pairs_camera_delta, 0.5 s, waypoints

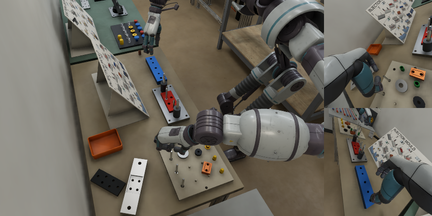R -47 -333 1263, -1 65 76, -43 69 -59, 71, tips 21 12 153, 34 103 155, 9 104 155. L 34 160 885, 0 65 76, 95 23 -20, 7, tips 24 -38 133, 26 -78 135, 9 -54 93. Base. Camera 885, 0 -65 -76

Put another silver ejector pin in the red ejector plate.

R: position x=+0 y=+0 z=+0 grip=+1 thumb thumb_x=+0 thumb_y=+0 thumb_z=+0 index index_x=+0 index_y=+0 index_z=+0 middle middle_x=+0 middle_y=+0 middle_z=+0 | L: position x=+2 y=+15 z=+32 rotation rx=+0.2 ry=-0.3 rz=-0.4 grip=+1 thumb thumb_x=+0 thumb_y=+0 thumb_z=+0 index index_x=+0 index_y=+0 index_z=+0 middle middle_x=+0 middle_y=+0 middle_z=-1 | base forward=+0 left=+0 turn_left=+0.0
